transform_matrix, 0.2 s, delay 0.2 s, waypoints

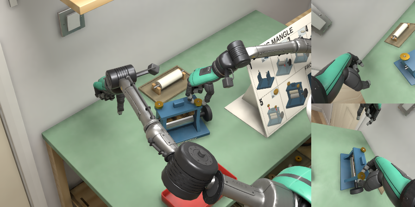R 563 39 955, -1 -1 -100, 82 58 -2, 11, tips 16 29 124, 15 65 125, 7 45 63, -10 43 56, -22 41 51. L 684 276 1012, 0 0 -100, -96 29 0, 32, tips 15 -15 124, 15 -79 125, 6 -44 74, -10 -40 66, -22 -39 60. Base. Camera -108 850 1967, 52 -49 -70, -68 -74 1
right matrix: -0.575 0.818 -0.011 0.563 0.818 0.575 -0.012 0.039 -0.004 -0.016 -1.000 0.955; gripper: 0.011; thumb: 0.016 0.029 0.124; index: 0.015 0.065 0.125; middle: 0.007 0.045 0.063; ring: -0.010 0.043 0.056; little: -0.022 0.041 0.051
left matrix: -0.291 -0.957 -0.003 0.684 -0.957 0.291 0.000 0.276 0.001 0.002 -1.000 1.012; gripper: 0.032; thumb: 0.015 -0.015 0.124; index: 0.015 -0.079 0.125; middle: 0.006 -0.044 0.074; ring: -0.010 -0.040 0.066; little: -0.022 -0.039 0.060
base: 0.000 0.000 0.000

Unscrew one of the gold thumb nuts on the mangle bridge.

right matrix: -0.573 0.820 -0.011 0.563 0.820 0.573 -0.012 0.039 -0.004 -0.016 -1.000 0.955; gripper: 0.020; thumb: 0.016 0.023 0.124; index: 0.015 0.071 0.126; middle: 0.007 0.044 0.066; ring: -0.010 0.041 0.058; little: -0.021 0.041 0.052
left matrix: -0.291 -0.957 -0.003 0.684 -0.957 0.291 0.000 0.276 0.001 0.003 -1.000 1.012; gripper: 0.033; middle: 0.006 -0.043 0.074; little: -0.021 -0.039 0.060
